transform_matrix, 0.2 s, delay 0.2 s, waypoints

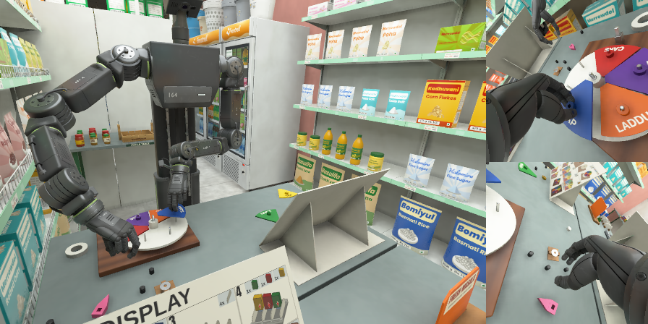R 520 -320 123, 1 0 -100, 49 87 0, 31, tips 12 17 105, 20 61 106, 5 61 106, -8 34 56, -18 33 50. L 314 -131 99, 0 0 -100, -87 49 0, 10, tips 13 -27 105, 20 -50 105, 5 -50 105, -8 -35 49, -18 -34 45. Base. Camera 1103 -332 540, -81 49 -32, 51 86 3
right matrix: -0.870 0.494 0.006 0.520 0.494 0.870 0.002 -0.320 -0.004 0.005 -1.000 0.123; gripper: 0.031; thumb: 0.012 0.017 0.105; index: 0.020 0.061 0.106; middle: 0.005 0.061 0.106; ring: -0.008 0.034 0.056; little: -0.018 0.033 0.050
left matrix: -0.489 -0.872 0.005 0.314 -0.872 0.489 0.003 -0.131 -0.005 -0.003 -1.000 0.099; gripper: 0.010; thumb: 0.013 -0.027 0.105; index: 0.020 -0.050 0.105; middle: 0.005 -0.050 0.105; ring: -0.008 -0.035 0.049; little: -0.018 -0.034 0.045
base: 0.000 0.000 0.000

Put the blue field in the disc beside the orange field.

right matrix: -0.870 0.494 0.006 0.521 0.494 0.870 0.001 -0.321 -0.004 0.004 -1.000 0.123; gripper: 0.032; thumb: 0.013 0.017 0.105; middle: 0.005 0.060 0.106; ring: -0.008 0.033 0.056; little: -0.017 0.032 0.050
left matrix: -0.489 -0.872 0.005 0.314 -0.872 0.489 0.004 -0.131 -0.006 -0.003 -1.000 0.091; gripper: 0.000; thumb: 0.013 -0.033 0.103; index: 0.020 -0.048 0.105; middle: 0.005 -0.045 0.103
base: 0.000 -0.001 0.000
